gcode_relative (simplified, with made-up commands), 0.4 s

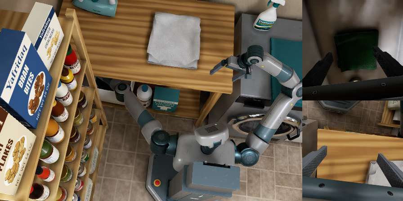R 438 -44 972, 0 31 -95, 0 95 31, 128. L 608 741 319, 8 -9 -99, 100 -2 8, 103. Camera -326 325 2403, 37 0 -93, 12 -99 5

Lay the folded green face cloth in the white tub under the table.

T1 G91 G1 X0.0 Y-0.5 Z0.0
T2 G91 G1 X-26.2 Y-52.4 Z-27.8 A3.7 B9.6 C-2.7 S29.7
